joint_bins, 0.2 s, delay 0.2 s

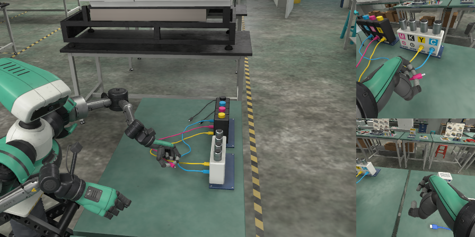R joints 70 96 -30 121 102 -62 53, 491 -294 1046, 11 53 -84, 98 -21 0, 19, tips 17 23 106, 17 71 107, 6 44 74, -10 41 66, -22 39 60. L joints 97 51 -83 119 43 -83 123, 587 125 878, 32 -38 -87, -73 -68 3, 3, tips 18 -33 107, 19 -58 108, 7 -45 62, -10 -43 55, -22 -42 51. Torso joints 148. Base. Camera 795 -1056 1754, -13 87 -48, 99 13 -3

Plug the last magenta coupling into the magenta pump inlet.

129 127 129 127 128 127 128 50 128 128 128 128 128 128 128 128 128 128 128 128 128 128 128 131 131 129 120 132 115 140 0 128 127 127 129 130 127 128 128 128 128 128 128 128 128 128 127 128 128 128
